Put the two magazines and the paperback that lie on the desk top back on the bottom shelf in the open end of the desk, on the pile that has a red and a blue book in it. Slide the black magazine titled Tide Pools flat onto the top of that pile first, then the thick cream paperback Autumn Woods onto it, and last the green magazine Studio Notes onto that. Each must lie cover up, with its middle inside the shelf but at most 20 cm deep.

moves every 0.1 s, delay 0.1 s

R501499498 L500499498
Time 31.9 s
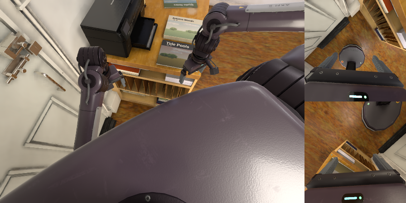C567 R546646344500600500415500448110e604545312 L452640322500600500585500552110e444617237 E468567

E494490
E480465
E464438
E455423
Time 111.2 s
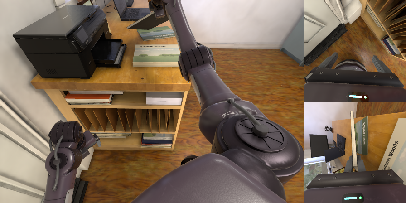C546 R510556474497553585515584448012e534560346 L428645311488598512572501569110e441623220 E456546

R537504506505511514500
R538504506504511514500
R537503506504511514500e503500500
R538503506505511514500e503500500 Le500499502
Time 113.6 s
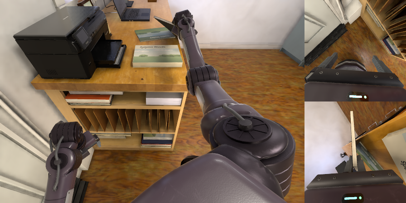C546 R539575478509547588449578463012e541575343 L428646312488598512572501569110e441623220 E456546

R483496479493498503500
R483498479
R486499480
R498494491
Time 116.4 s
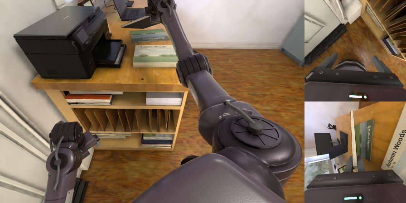C546 R495560474488547587521587456012e531564345 L428646311488598512572501569110e441623219 E456546

R466495496506488488500
R466496496506488488500
R467497496506489488500
R474502498505491491500
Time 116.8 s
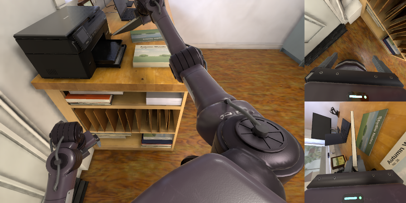C546 R480560473481547586545582465012e524558345 L428646311488598512572501569110e441623219 E456546

R486510500504495496500
R497517502
R503520503
R505519502503500501500
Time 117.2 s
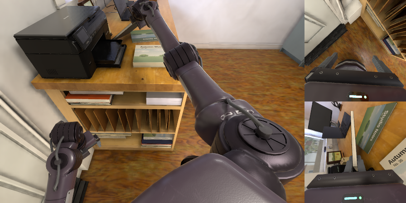C546 R477569476479545587550581470012e521557344 L429646312488598512572501569110e441623219 E456546

R507520500
R513517499499500499500
R521508496496500497500
R527501493494501496500
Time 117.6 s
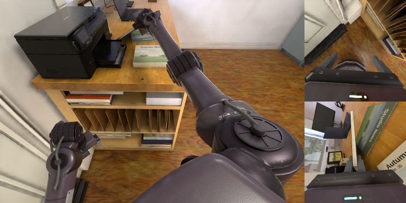C546 R482573476474541587550583476012e527563345 L429646312488598512572501569110e441623220 E456546

R530498493493503494500e504491502
R531496493493504493500e501488502 Le500501503
R528497492494503494500e503489503 L500500498
R528498493494502494500e503490502 Le500506504
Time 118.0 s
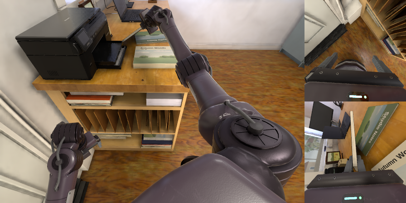C546 R491571475474545585553581473012e534565345 L429647312488598512573501569110e441623220 E456546

R528496493493502494500e501485504
R516494495495503494500e491481502 Le499506504
R497487500e473464501 L500497500
R484478499496504496500e464455499 Le501495501
